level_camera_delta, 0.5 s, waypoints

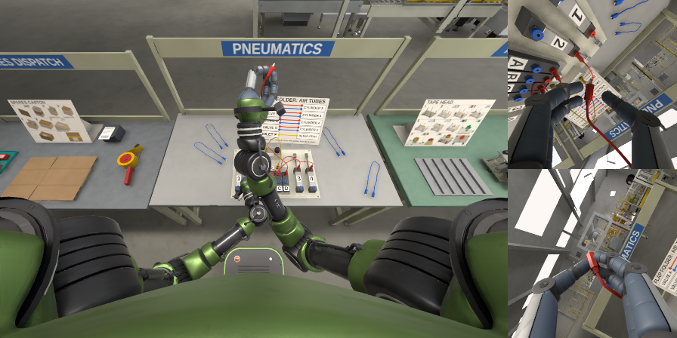R 35 257 430, 34 -22 92, 52 86 1, 2, tips 0 -11 144, 12 10 148, -12 7 146. L -18 728 392, 3 52 85, -59 -68 44, 26, tips 0 22 145, 12 -21 147, -12 -21 147. Base. Head 0 60. Camera 937, 0 87 50, 100 0 0

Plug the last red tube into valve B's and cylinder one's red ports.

R501500500500500500498t500514494i500483493m500490496 L500503504501500501501t500499500i500500500m500500500
